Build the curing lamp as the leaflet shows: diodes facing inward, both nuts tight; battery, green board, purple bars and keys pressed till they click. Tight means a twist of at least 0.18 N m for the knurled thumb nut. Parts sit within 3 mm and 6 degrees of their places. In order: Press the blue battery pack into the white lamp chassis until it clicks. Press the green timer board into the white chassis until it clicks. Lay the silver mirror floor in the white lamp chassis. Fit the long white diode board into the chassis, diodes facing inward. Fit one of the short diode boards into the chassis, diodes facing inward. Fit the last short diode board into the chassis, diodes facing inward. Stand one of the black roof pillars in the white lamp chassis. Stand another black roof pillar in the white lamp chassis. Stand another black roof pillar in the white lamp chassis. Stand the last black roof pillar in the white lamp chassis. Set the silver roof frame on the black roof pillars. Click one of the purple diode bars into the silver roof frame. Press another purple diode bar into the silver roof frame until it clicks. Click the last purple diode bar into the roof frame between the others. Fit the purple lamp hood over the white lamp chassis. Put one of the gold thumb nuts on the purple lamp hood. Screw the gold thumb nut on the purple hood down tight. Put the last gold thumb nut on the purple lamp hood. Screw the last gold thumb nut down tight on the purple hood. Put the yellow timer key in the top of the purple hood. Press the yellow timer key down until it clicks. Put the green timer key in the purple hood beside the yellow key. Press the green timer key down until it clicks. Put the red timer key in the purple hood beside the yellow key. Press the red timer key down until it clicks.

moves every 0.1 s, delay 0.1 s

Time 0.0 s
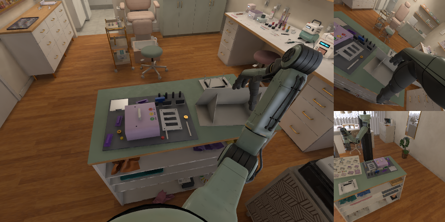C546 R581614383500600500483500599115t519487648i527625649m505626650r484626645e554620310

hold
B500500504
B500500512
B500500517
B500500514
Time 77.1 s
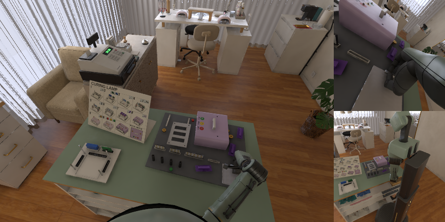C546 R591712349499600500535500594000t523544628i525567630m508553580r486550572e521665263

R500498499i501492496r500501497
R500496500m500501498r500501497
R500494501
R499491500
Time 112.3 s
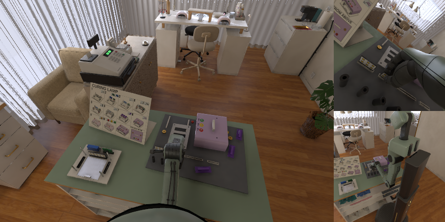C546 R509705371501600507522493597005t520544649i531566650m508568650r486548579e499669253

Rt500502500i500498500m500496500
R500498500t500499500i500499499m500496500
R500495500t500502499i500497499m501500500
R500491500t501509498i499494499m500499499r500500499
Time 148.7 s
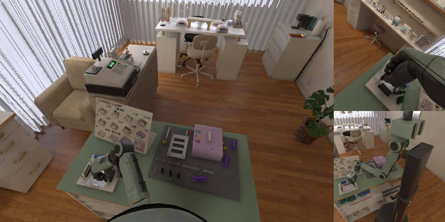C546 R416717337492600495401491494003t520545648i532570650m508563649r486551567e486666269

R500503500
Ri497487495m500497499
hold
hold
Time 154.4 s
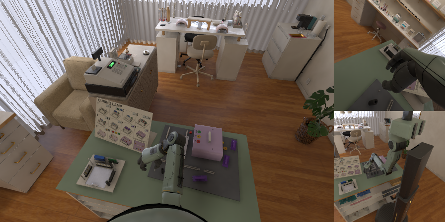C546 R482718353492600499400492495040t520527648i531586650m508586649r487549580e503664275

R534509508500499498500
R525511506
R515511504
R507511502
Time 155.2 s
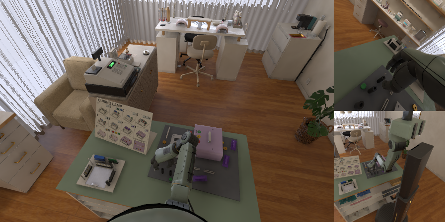C546 R494724356494600499400494494040t520527648i531586650m508586649r487549580e507662280

hold
hold
R499508500t500502501i500495500m500497501
R499516501501501500500t500504501i500494500m500496501
R499518501i500494499m500496500
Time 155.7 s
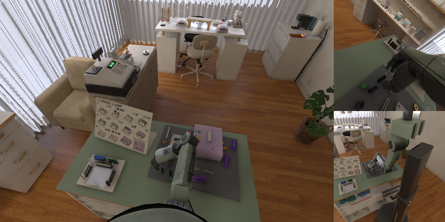C546 R494728356494600500400494494036t520528649i531582650m508584650r487549580e507662280

R500516500t500505500i500494500m500494500
R500512500t500506500i500494500m500494500
R500507500t500506500m500495500
R500503500t500505500i500494500m500494500
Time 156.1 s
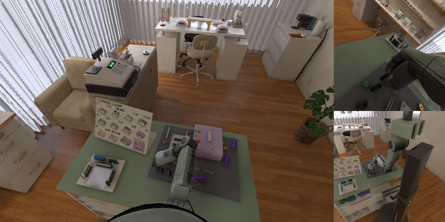C546 R493734356494600500400494495022t520535649i531575650m508577650r487549580e507662281

Rt500505500i500494500m500494500
Rt500506500i500494500m500495500
Rt500506500i500494500m500494500
Rt500506500i500494500m500494500
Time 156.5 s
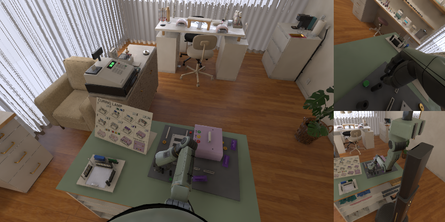C546 R493734356494600500400494494010t520541649i531569651m508571650r487549580e507662281

Rt500501499i500498499
Rm500494499
Rt500509497i499494498m500497498r500500499
R500498500t501517495i498491498m500496497r500500496
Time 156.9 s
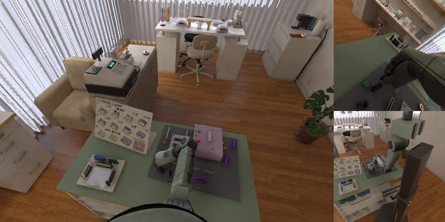C546 R493734356494600500400494495007t520540649i531567650m508566650r487549580e507662281

R500495500
R500493500m499495497r500500496
R500491500i498491497r500500497
R500490500t503514496r500500497
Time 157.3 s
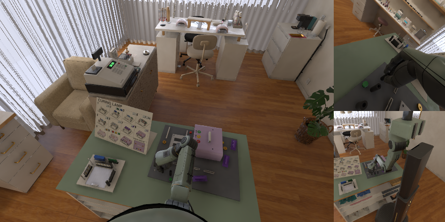C546 R493731356494600500400494494005t518543648i531567651m508567649r487549575e507662280

R500491500r500500497
R500495500m500495498r500501497
hold
Rr500501497
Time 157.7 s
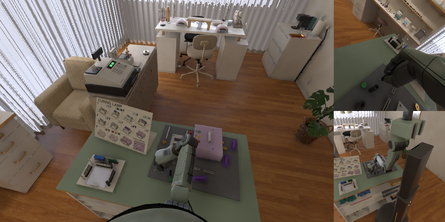C546 R494728356494600500400494495004t519543649i531567651m508566649r487550571e507662280

hold
Ri498490496r500501497
hold
R500499500
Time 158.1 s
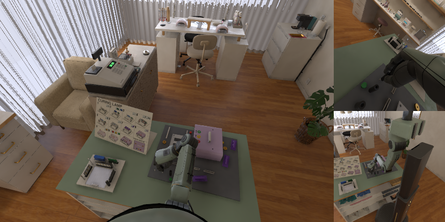C546 R494728356494600500400494494004t519543649i532566651m508566649r487551568e507662280

R499494500
R497488499
R488484498
R476482498
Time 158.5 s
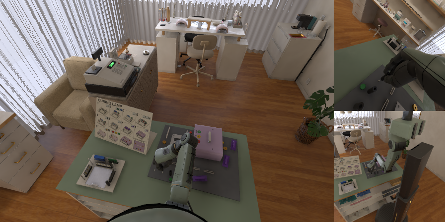C546 R491724356494600500400494495004t519543649i532566651m508566649r487551568e506663279

R463482497499500500500
R452483496t504514496r500501499
R444486495499500501500i497490496
R440488494t505516495i496489496m500495498
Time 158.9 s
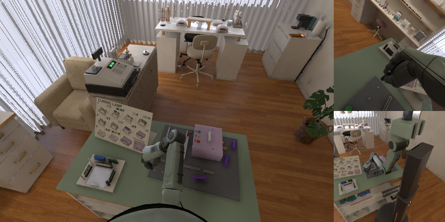C546 R471716354494600499400494495004t519543649i532566651m508566649r486552567e500664276

R439489494499500501500t505518494i496488495
R438491494498500501500t505519494m500494498
R438494495i497487495
R437495495499500502500
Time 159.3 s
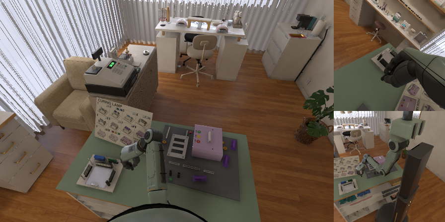C546 R444712351495600497400495495004t520544649i531567651m508566649r486552567e492664276

R437495495
R437496495
R437497494499500502500
R438498494
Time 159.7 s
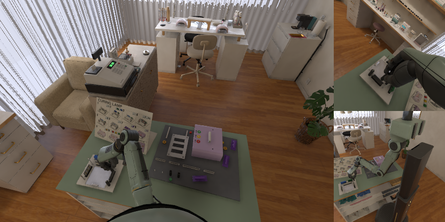C546 R416711348494600495400493494004t520544649i531567651m508566650r486552567e483662279

R439499495
R442500496500500501500
R447501496499500502500
R455503496
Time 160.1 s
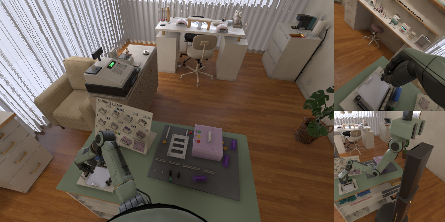C546 R390711346493600493400493494004t520544649i531567651m508566650r486552567e471657284

R464504497
R473505499
R485508500
R495509500
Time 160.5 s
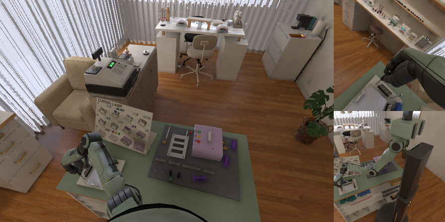C546 R378713344493599493400492494004t520544649i531567651m508565650r486552567e464653287

R500506501
R501502501t503512496i497488495m500497498
hold
hold
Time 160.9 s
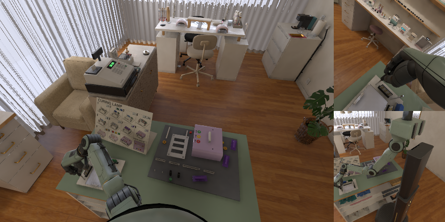C546 R378715345492599494401492494004t520543649i531567650m508565649r486552567e464653287

Rt503514496i498489496m500498499
hold
hold
R500500500501500498500
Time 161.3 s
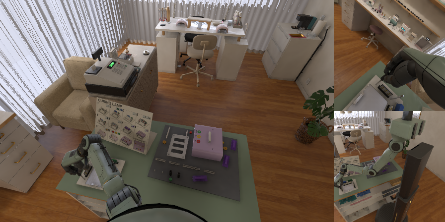C546 R378715345492599494401492494004t520544649i532567651m508566649r486552567e464653287

R499501499503500496500
R498502499
R499503499501500498500
R500503500
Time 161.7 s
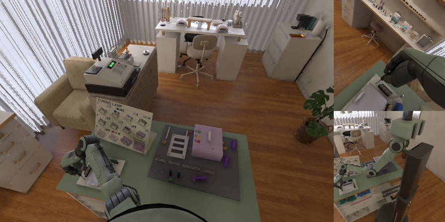C546 R378716345496600496400496494004t520544649i532567651m508566649r486552567e463653287

R500503500
R500504500
R500503500
R500501500
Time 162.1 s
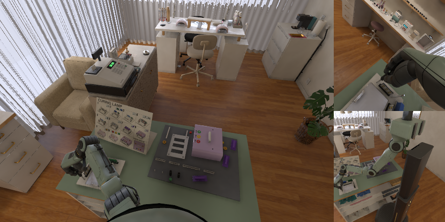C546 R378718344497600496400496494004t520544649i532567651m508566649r486552567e463653287

hold
hold
R501503500500500501500
R501506500
R501511500
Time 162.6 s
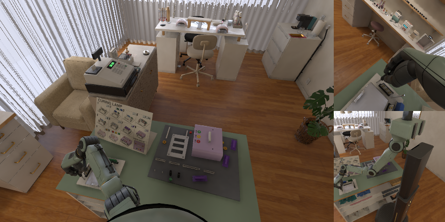C546 R378718344496600496400496494004t520544649i532567651m508566649r486552567e463653287

R500515500
R500519500
R500520500
R500518500t504514496i497487496m500497499
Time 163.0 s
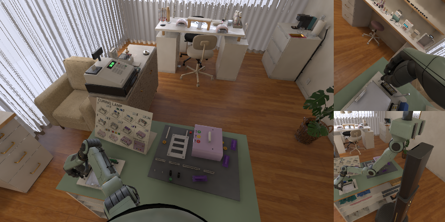C546 R378726345496600496400496494004t520544649i532567651m508566649r486552567e462652288

R500514500t504516495i496486495m500496499
R500510500t504517495
R500506500
R500504500m500496498
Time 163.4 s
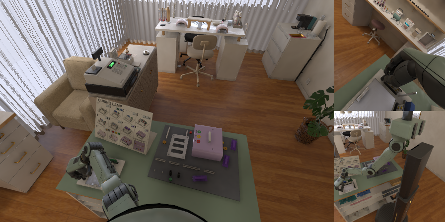C546 R378731345496600496400496494004t520543649i531567651m508566650r486552567e461651289

R500503500
hold
Rt504518494
Rt504516495
R500500500t504514495i497487495m500498499
Rt504516495m500497499
Rt504514495m500498499
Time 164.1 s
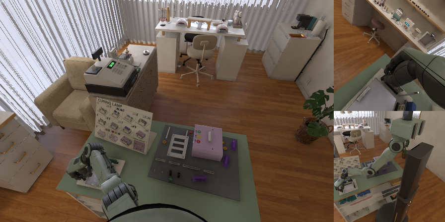C546 R378732345496600496400496494004t520543649i531567651m508566650r486552567e461651289

Ri497488495
hold
Rt503510497i498491496m500498499
Rt501504499i500497499m500499500
Rt500499500i500500501m500501500
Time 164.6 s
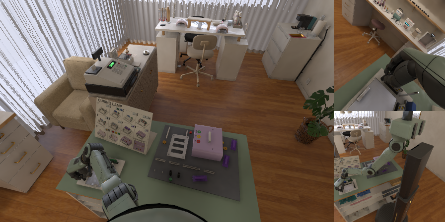C546 R378732345496600496400496494005t520543649i531567651m508566650r486552567e461651289

hold
Rt500499500i499500500m500501500
Rt500499500i499501499m500502500
Rt500497500i500504499m500504500
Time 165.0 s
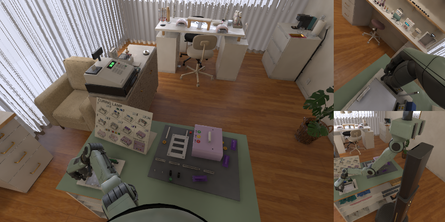C546 R378732345496600496400496494008t520541649i531569652m508567650r486552567e461651289

Rt500494499i500511499m500509500r500499504
Rt500492500i500514499m500513500r500497507
Rt500490500i500510499m500512500r500497509
Rt500490500i500507499m500510500r500498508
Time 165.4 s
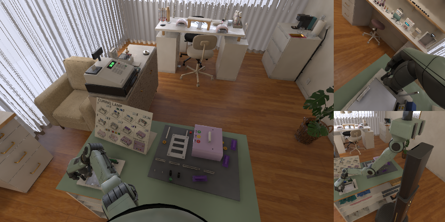C546 R378732345496600496400496494029t519533649i531582650m508580649r487549573e461651289

Ri500504500m500506500
Rr500500503
Rt500499500r500500502
hold
hold
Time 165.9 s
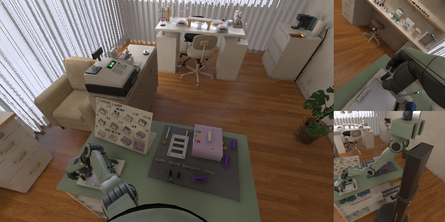C546 R378732345496600497400496494040t519526649i531586650m508585649r487548579e461651289

R500499500
hold
R500498500
R501493500
R501487500
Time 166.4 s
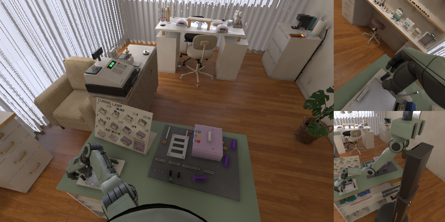C546 R378731345496600497400496494040t519526649i531586650m508585649r487548580e462651289

R501481500
R503477500500501500500
R513481500500502500500
R525488500500502500500
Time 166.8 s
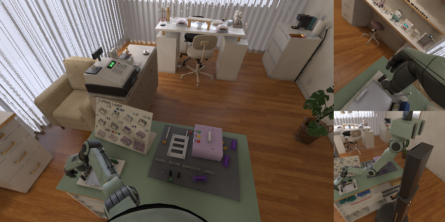C546 R379723345495600497400495495040t519526649i531586650m508586649r487548580e465655285

R538494500500504500500
R547497502500505500500
R555500502500506500500
R560500502500506500500
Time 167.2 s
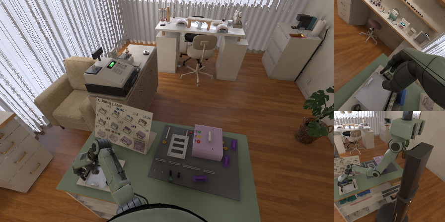C546 R396720345494600498400494502040t519526649i531586650m508586649r487548580e478662277

R562501501500506499500
R562502501500506499500
R562502502500507499500
R562501502500507499500
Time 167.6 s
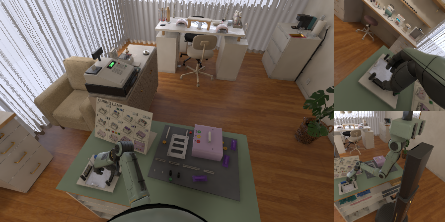C546 R423720346494600499401494511040t519526649i531586650m508586649r487548580e490667267

R561501502499506499500
R562502502500506499500
R562502502500507499500
R562502501500507499500
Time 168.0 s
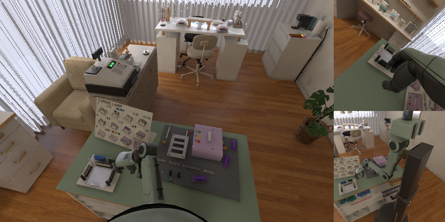C546 R450720347493600500403493521040t519526649i531586650m508586649r487548580e496668259

R562501502500506499500
R562502502500506499500
R562502502500507499500
R561502502500507498500
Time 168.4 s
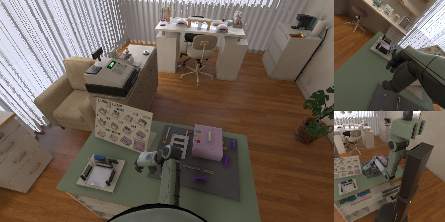C546 R477720348493600502405493531040t519526649i531586650m508586649r487548580e500669257

R560502502500506498500
R558503502500506499500
R551503502499505499500
R544502502499504498500
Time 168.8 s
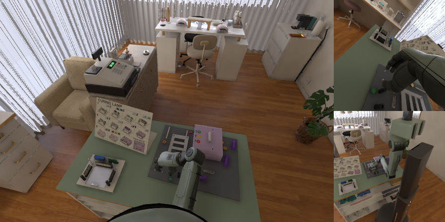C546 R503721348493600503409492540040t519526649i531586650m508586649r487548580e505668261

R536503501500504498500
R528504501500503499500
R517506501500502499500
R507508500
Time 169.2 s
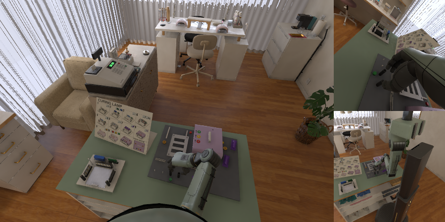C546 R517722349494600503411493545040t519526649i531586650m508586649r487548580e509667263

R501506500
hold
hold
hold
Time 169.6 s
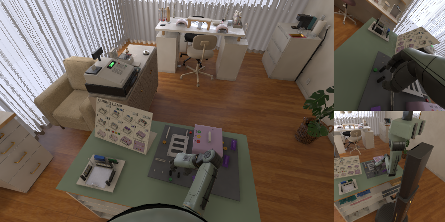C546 R518724349495600503411494545040t519526649i531586650m508586649r487548580e509667263

R500508501t500504500i500496500m500497500
R500516501t500505500i500494500m500496500
R500518501t500505500m500496500
R500516501t500504500i500494500m500496500
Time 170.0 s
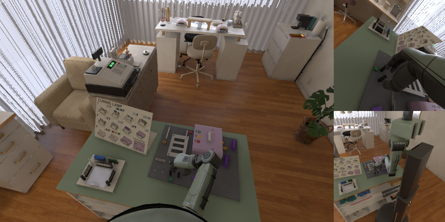C546 R518729349495600503411494545033t519530649i531581650m508583649r487548580e509667264

R500512500t500504500i500494500m500496500
R500507500i500494500m500496500
R500503500t500504500i500494500m500496500
Rt500504500i500494500m500496500
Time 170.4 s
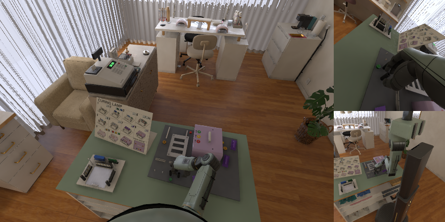C546 R518734350495600503411494545023t520534649i531575650m508578649r487548580e510667264

Rt500504500i500494500m500496500
Rt500504500i500494499m500496500
Rt500504500i500494499m500496500
Rt500504500i500494500m500496500
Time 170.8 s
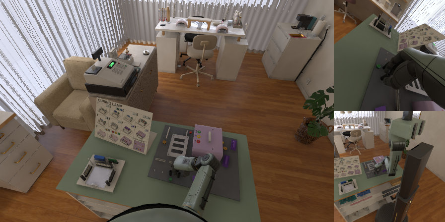C546 R518734350495600503411494545013t520539649i531567650m508573650r487548580e510667264

Rt500499500i499500500m500496500
Rt500499500i499501500m500496500
R500498500m500496500
R500495500m500495500
